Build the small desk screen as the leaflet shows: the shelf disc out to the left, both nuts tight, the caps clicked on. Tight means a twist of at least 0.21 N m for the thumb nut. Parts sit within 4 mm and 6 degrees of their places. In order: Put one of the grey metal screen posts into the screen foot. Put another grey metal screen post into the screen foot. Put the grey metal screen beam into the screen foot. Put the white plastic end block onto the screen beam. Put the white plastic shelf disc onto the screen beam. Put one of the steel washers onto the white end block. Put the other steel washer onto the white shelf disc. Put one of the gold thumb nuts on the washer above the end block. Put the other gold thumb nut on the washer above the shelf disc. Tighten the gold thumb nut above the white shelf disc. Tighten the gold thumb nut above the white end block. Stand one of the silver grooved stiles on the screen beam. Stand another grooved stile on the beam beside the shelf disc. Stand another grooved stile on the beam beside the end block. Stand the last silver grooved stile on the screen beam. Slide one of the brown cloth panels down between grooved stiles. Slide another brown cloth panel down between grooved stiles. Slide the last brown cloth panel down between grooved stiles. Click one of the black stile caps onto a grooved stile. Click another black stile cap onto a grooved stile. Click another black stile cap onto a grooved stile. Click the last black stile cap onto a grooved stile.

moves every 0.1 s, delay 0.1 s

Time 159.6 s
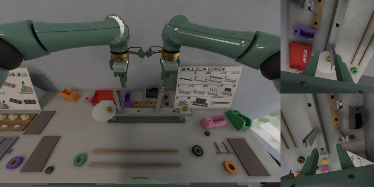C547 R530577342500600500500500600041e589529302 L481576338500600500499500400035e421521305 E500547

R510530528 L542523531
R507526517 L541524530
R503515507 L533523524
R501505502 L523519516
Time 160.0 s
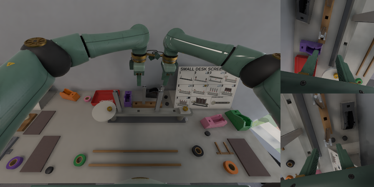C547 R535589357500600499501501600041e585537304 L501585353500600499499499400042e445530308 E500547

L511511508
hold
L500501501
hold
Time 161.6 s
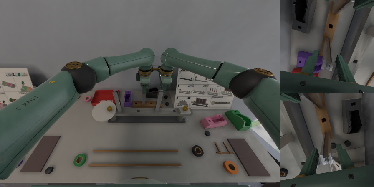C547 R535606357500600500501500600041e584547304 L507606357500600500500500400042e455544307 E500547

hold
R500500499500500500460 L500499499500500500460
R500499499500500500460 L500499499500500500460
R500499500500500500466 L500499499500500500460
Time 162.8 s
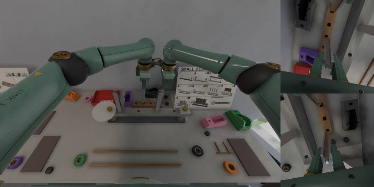C547 R537595355500600501501499600019e586542304 L505593354500600501500501400020e451536308 E500547

R523467471 L483465460
R526473468499499500500 L485476463
R527478468 L488486470
R523486473 L493494482
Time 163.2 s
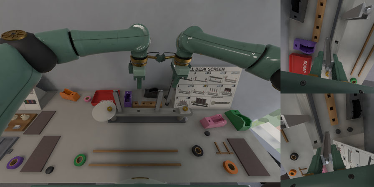C547 R546583344500600501500499600019e600534298 L499581339500600501500501400020e435525308 E500547

R518493479
R509498488 L499499499
R503499496
R500499499
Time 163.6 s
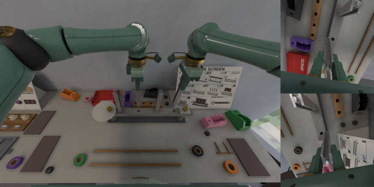C547 R552580337500600500500500600019e609532291 L498580336500600500500500400020e431523307 E500547

hold
R500499498 L500500498e499497499
R501501492 L500502492e498496499
R501503486500499500500 L499503486500501500500
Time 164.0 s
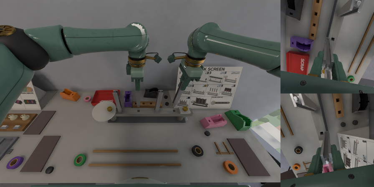C547 R552580336500600500500500600019e609532291 L497580336500600500500500400020e431523307 E500547

R501504483 L499503483
R502503485500499500500 L499503485
R501501490 L500502491
hold
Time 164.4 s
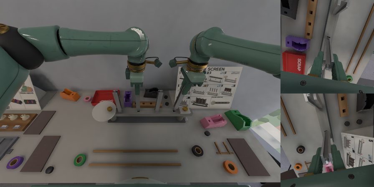C547 R553582330500600501499499600019e612532289 L497582330500600500499500400020e429522306 E500547

L500499499
hold
hold
hold
R500501499 L500501499
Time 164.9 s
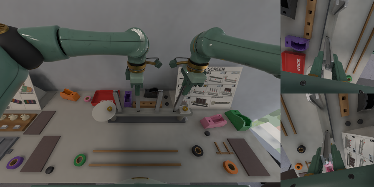C547 R553582330500600500499500600019e612532288 L497582330500600500499500400020e429522306 E500547

R499503499 L501503499
R499505499 L501504499
R499505500 L501505500
R500504500 L500505500
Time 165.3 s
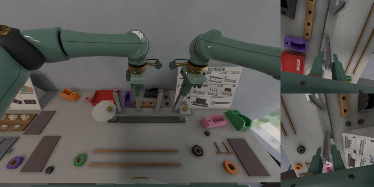C547 R553583330500600500499500600019e612533289 L498583330500600500499500400020e429523306 E500547

R500504500 L500505499
R500505499 L500504499
R500505499 L500505499
R500505499 L500505500
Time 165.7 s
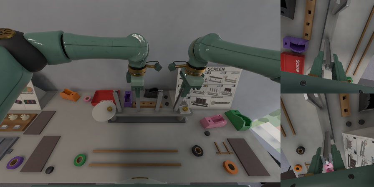C547 R553586330500600500499500600019e612534289 L498585330500600500499500400020e429524307 E500547

R500505500 L500505499
R500505500 L500505499
R500505499 L500505499
R500504499 L500504500
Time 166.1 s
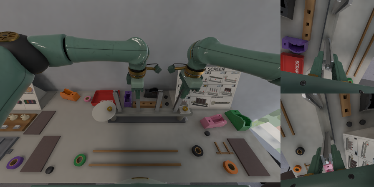C547 R553588330500600500499500600019e612536289 L498588330500600500499500400020e429526307 E500547

hold
hold
R500500500500500500515 L500500499500501500515
hold
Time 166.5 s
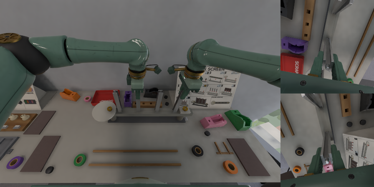C547 R553589330500600500499500600019e612536289 L498589330500600500499500400020e430526307 E500547

R500499499
hold
hold
hold
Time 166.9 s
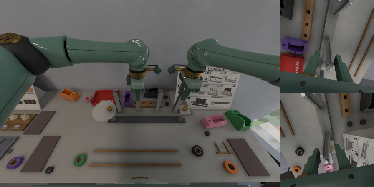C547 R553589330500600500499500600034e613536289 L498589330500600500498500400035e430526307 E500547

R500489500 L499484500
R500478500 L498468500500499500500
R499468499 L489457499501495500500
R499466499 L478459497500491500500
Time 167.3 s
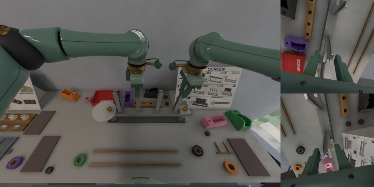C547 R553583330500600500499500600034e612534288 L497580330500600500499500400035e429522306 E500547

R499470500 L462471495500488500500
R500477500 L450486494499486500500
R500488500 L444499493499485500500
L443506493499485500500
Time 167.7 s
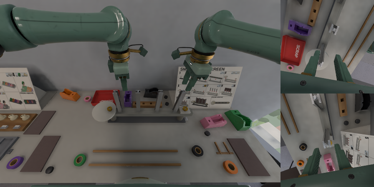C547 R553572330500600500499500600034e612527288 L481570328500600500517500401035e416514301 E500547

R500499499 L444510493500486501500
L444512493500486501500
L444514493499486500500
L445516492499485500500
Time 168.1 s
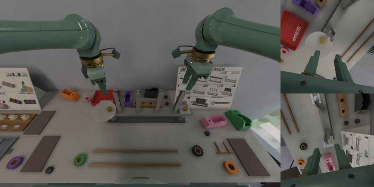C547 R553572330500600500499500600034e611526288 L461574326500600501534501406035e396516292 E500547

R500500500 L445517492499485501500
L446518493500486501540
L446519493500486501540
L446519493500485501540
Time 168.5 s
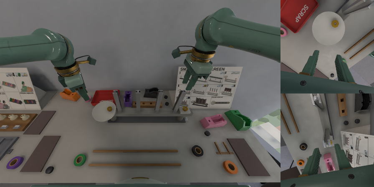C547 R553572330500600500499500600034e611526288 L435582323501600501555500416055e380522279 E500547

L446519493500485501540
L447520493500486501500
L448520493500486500500
L448521494500486500500
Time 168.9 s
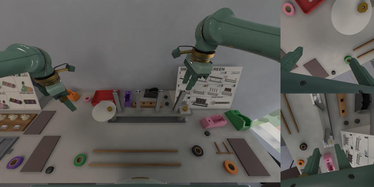C547 R553572330500600500499500600034e612526288 L413590320500600501571500430110e370530265 E500547

L448521494500486501500
L448521493500486501500
L448522493500485501500
L448523493500485501500
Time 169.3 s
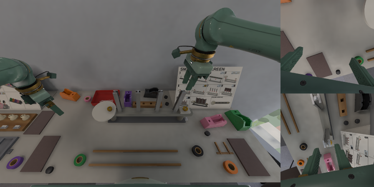C547 R553572330500600500499500600034e612526288 L391599318501600500584500446110e365536252 E500547

L449523494500486501500
L449523494500486500500
L449523494500486500500
L449524494501486501500
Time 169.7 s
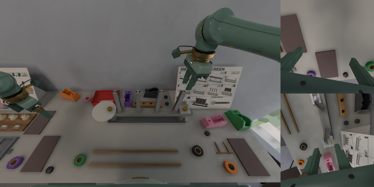C547 R553572330500600500499500600034e612526288 L370609315501600500594499465110e363539245 E500547

L450525494501486501500
L451526495500486501500
L452527495500486501500
L455527495501486501500e503502518
